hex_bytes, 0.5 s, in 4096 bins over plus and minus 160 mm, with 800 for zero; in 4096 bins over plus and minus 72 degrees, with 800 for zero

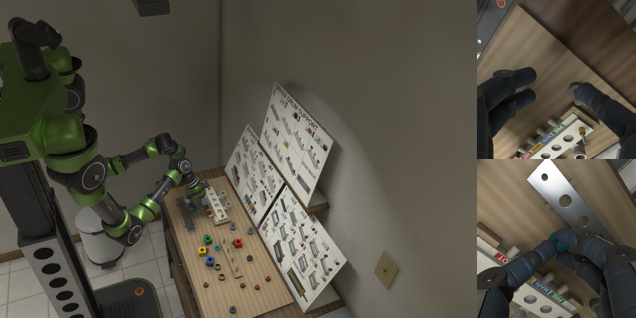R -153 1259 1140, -8 100 1, -96 -8 26, 0, tips 0 -8 145, 12 9 147, -12 6 146. L -244 1229 1334, 1 100 0, 54 0 84, 39, tips 0 29 146, 12 -27 146, -12 -27 146. Base. Camera 1353, 2 65 76, 100 -4 0

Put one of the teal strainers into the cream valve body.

4883C56ED7F98007D7FFF8008177F18007ED7F48007F17FB7FF804802800800800B0C800800800800800800800800800800800800
